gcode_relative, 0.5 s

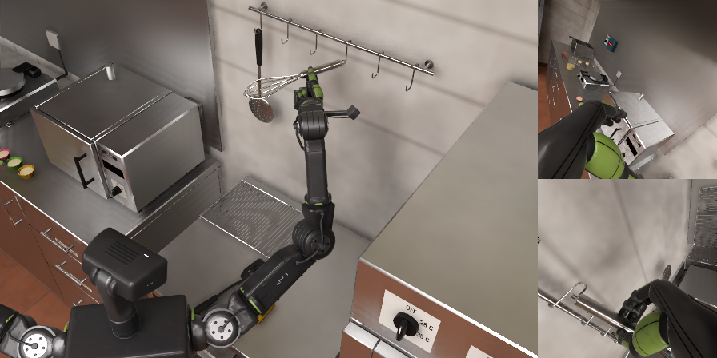R 534 -521 707, 89 -2 45, 44 -15 -88, 14, tips 15 32 124, 23 62 125, 6 61 125, -10 43 56, -22 42 51. L 438 316 623, 45 -79 -42, -87 -49 1, 96, tips 15 12 123, 21 -106 124, 4 -106 125, -13 -107 122, -28 -104 102. Camera -743 -270 1561, 72 -7 -69, -12 -99 -2

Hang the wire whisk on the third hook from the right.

T1 G91 G1 X12.9 Y0.8 Z-6.7 A0.5 B0.1 C0.1 S0.4
T1 M100 (thumb) 0.4 -1.0 1.0
